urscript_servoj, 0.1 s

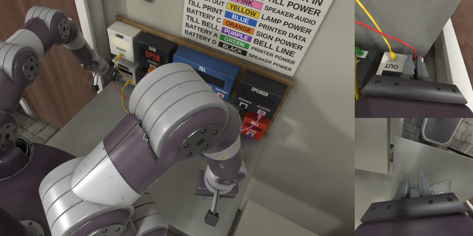R joints 30 -18 56 120 22 18 -76, 269 -281 207, 13 6 -99, -43 90 0, 24. L joints 16 66 12 76 -54 -11 40, 624 318 63, 56 0 -83, 1 100 0, 11. Torso joints 789. Base. Camera -50 -307 896, 57 26 -78, 48 -88 6
servoj([0.5284, -0.3100, 0.9752, 2.0964, 0.3780, 0.3208, -1.3244]) # right
rq_move(190) # right
servoj([0.2864, 1.1462, 0.2145, 1.3238, -0.9446, -0.1965, 0.6897]) # left
rq_move(225) # left
set_torso([0.789])
set_base([0.000, 0.000, 0.0000])

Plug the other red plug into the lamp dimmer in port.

servoj([0.5262, -0.3064, 0.9736, 2.0944, 0.3761, 0.3209, -1.3205]) # right
servoj([0.2815, 1.1926, 0.1513, 1.3161, -1.0095, -0.1863, 0.7621]) # left
rq_move(255) # left
set_base([0.000, 0.000, -0.0001])
